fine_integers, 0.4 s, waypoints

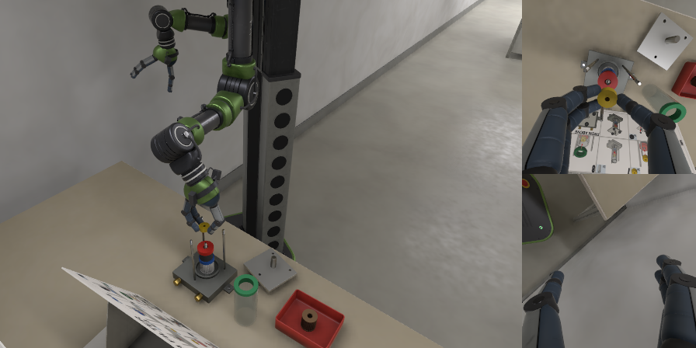R 271 -220 272, 52 0 -85, 85 0 52, 126, tips 0 -75 146, 12 74 147, -12 74 147. L 281 523 190, -1 0 -100, -63 77 1, 19, tips 0 18 145, 12 -19 147, -12 -17 146. Base. Camera 442 1222 882, -33 -73 -59, -92 38 4
27052,-21967,27241,19067,19131,5373,12610,0,-7486,14558,1151,7371,14671,-1152,7371,14671,28065,52306,19002,10543,-29533,-102,1880,0,1795,14528,1151,-1940,14650,-1151,-1651,14611,0,0,0

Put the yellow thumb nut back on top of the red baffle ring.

26976,-21989,27240,19061,19123,5385,12610,0,-7483,14560,1151,7360,14675,-1152,7360,14675,28053,52316,15036,10573,-29570,-110,345,0,634,14079,1152,-747,14248,-1151,-748,14304,18,-18,-4
